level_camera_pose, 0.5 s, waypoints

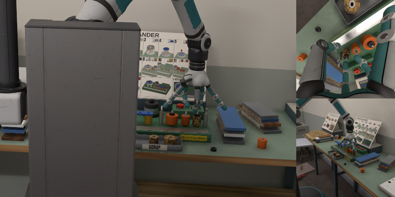R 203 552 1642, 1 100 1, -3 -1 100, 51, tips 0 -34 147, 111 -36 131, 20 27 147, -20 27 146, -110 -36 132. Base. Camera 646, 2 31 95, 100 -5 0
R551638661501600501497499600051t500500500i500500500m500500500r500500500l500500500 B500500500

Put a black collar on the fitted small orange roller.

R566651637500600500490500600051i501500499r500500501l497499497
